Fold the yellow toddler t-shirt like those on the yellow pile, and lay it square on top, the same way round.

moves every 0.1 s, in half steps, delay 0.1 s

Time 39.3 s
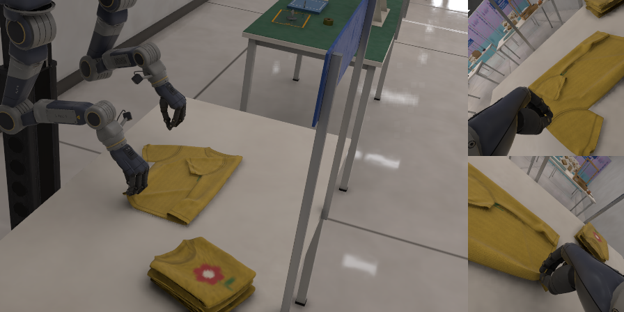C530 R455749625495600502592505461000t515543622i522555625m504554624r487551622l472553609e362717658 L473734700495600502408495539000t514454623i522447626m503450625r487449622l472447609e402716759

L492506502t502487494i498508496m501502498r500498500l500498501
L482514504499500498500t501502499i500497499m500492500r500491501l498491501
L470522508498500496500t501519501i500486500m499481502r500483501l499484501
L463530507498500496500t501523502i500480501m500480501r500480500l500485500
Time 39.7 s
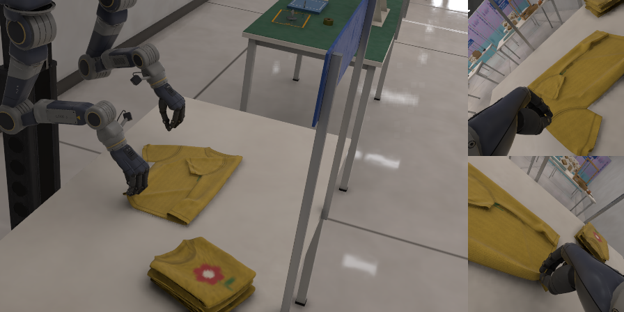C530 R455749625495600502592505461000t515543622i522555625m504554624r487551622l472553609e362717658 L471737700496600502408496539000t514455623i521445625m504446624r487444622l471442610e397713762

L463536507497500495500t500522502i500485501r500487499l501489500
L466542508497500495500r500493499l501492499
L472544507498500496500i500499499
L481544502
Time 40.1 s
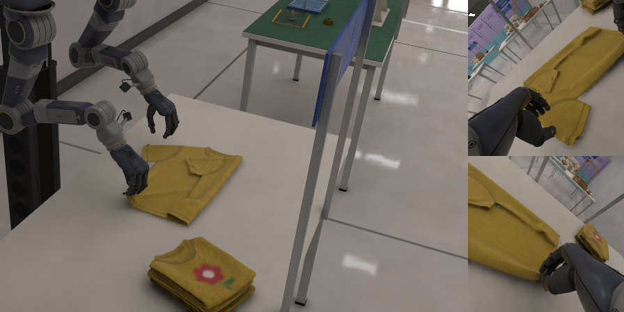C530 R455749625495600502592505461000t515543622i522555625m504554624r487551622l472553609e362717658 L463745702499600501408499539035t515478625i521428626m504428625r487428622l472427609e387706770

L487542502
L493538499
L496532500
L497524499
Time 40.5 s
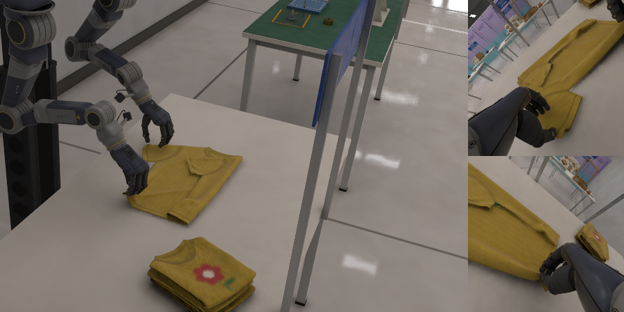C530 R455749625495600502592505461000t515543622i522555625m504554624r487551622l472553609e362717658 L461754702500600500408500539036t515479625i521428625m504428625r487427622l472425609e385705771

L498516501
hold
hold
L500504500t500494499i500503500m500504500r500504500l500505500
